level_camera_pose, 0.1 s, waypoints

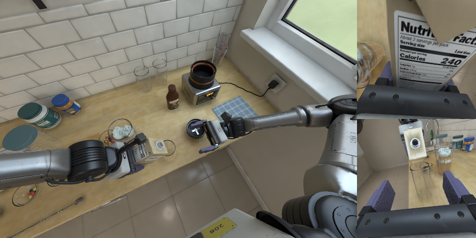R 76 456 148, -95 -6 -31, -31 0 95, 94. L -157 452 65, 31 94 14, 40 1 -92, 60. Camera 621, 0 89 45, 100 0 0
R519614287405494469469500595094 L461613266531594514540501408060

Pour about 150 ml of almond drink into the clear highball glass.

R519614287405494470470500595094 L461612266528595512540500408049
